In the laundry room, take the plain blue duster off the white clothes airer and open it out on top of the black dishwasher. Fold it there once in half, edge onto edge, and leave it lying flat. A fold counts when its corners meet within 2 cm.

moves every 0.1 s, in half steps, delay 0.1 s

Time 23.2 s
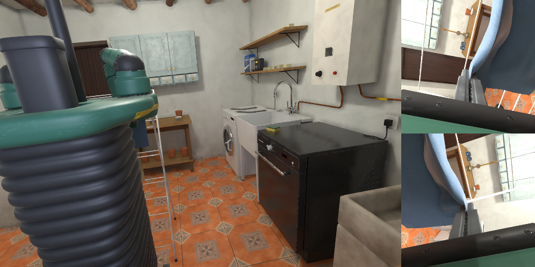C516 R393552555486523596497403522003e390463512 L344552548487522597503598478002e306482507

hold
hold
hold
E509501
E532504
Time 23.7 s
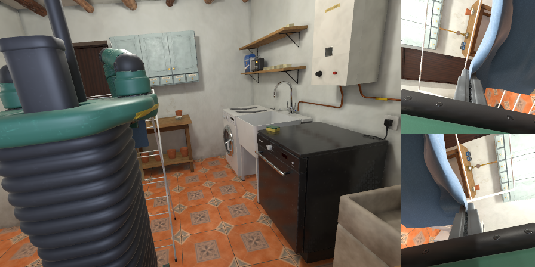C516 R393552555486523596497403522003e390463512 L344552548487522597503598478002e306482507

E564509
E596514
E622517
E636519
E637519
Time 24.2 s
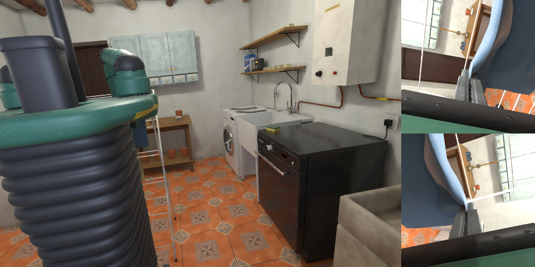C516 R393552555486523596497403522003e390463512 L344552548487522597503598478002e306482507

E624518
E600515
E566510
hold
hold
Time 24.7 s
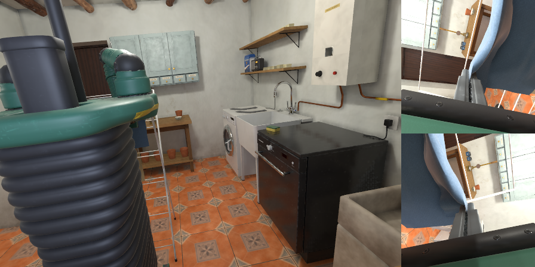C516 R393552555486523596497403522003e390463512 L344552548487522597503598478002e306482507

hold
hold
hold
hold
hold
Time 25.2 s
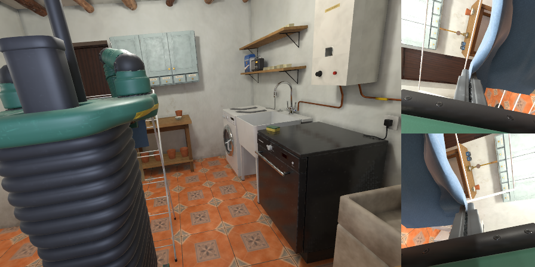C516 R393552555486523596497403522003e390463512 L344552548487522597503598478002e306482507

Re507500505
Re522500515
hold
hold
hold
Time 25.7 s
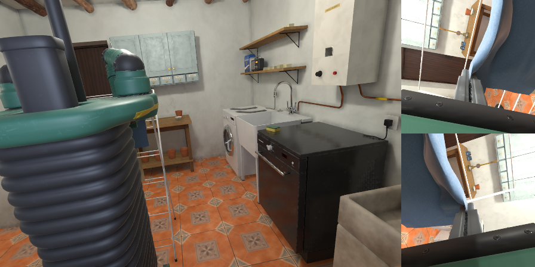C516 R393552555486523596497403522003e392463514 L344552548487522597503598478002e306482507

hold
hold
B500500497
B500500491
B500500484
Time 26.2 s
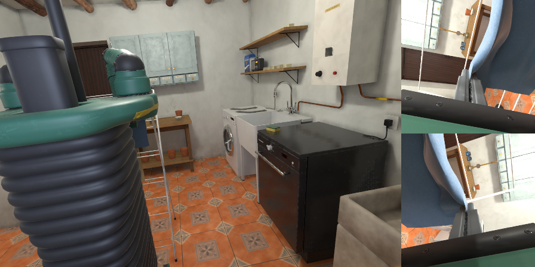C516 R394552555487523596497403522003e394463513 L345552548487522597503598478002e307482508

B500500477
B500500471
B500500465
B500500459
B500500453
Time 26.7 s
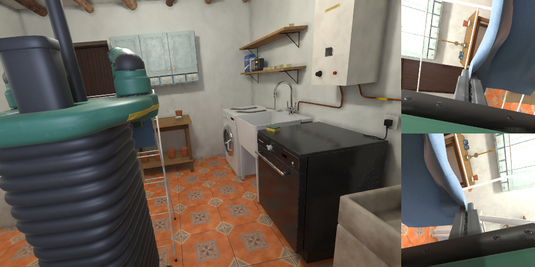C516 R408552553497523597499403523003e404463512 L358552552498522598501598478002e317482518

B500500447
B500500442
B500500438
B500500434
B500500430
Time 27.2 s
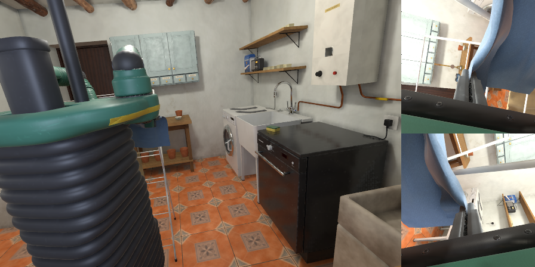C516 R432552547516523596504403522003e419463508 L383552555517522596496598478002e334482529

B500500427
B500500424
B500500422
B500500420
B500500419
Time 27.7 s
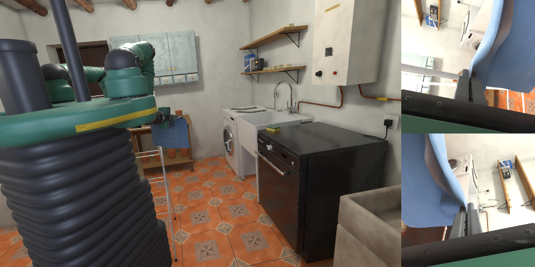C516 R467552526546523586511403520003e444463492 L424552550546522586490598481002e372482541

B500500418
B500500418
B500500418
B500500419
B500500421
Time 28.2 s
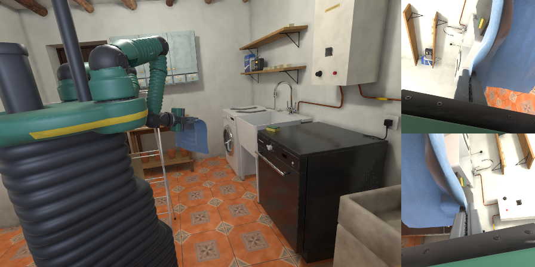C516 R495552496570523567516403516003e462463470 L460552532571522567484598485002e409482539

B500500423
B500500426
B500500429
B500500432
B500500436
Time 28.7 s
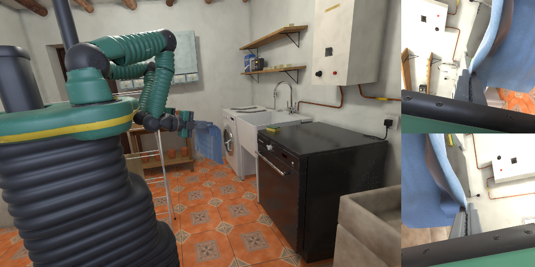C516 R510552462587523544520403510003e471463448 L487552506587522544480598490002e439482529

B500500441
B500500445
B500500450
B500500456
B500500462
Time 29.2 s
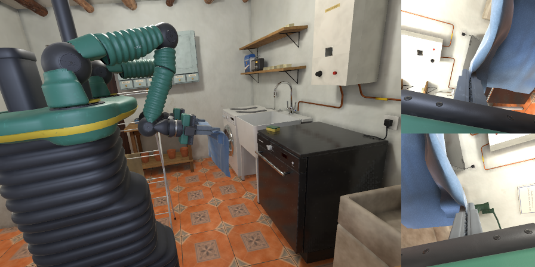C516 R514552435594523524522403506003e473463430 L502552483595522524479598494002e459482516

B500500469
B500500475
B500500481
B500500487
hold
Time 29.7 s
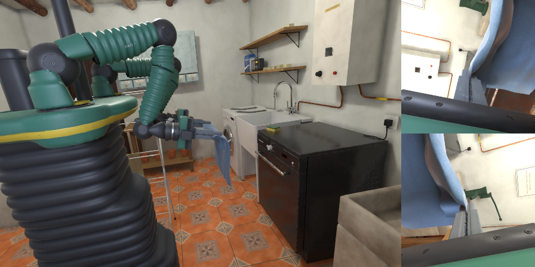C516 R514552422596523515522403503003e473463422 L507552471597522514478598497002e467482509

B502500499
B508501500
B515501500
B523502500
B530503500
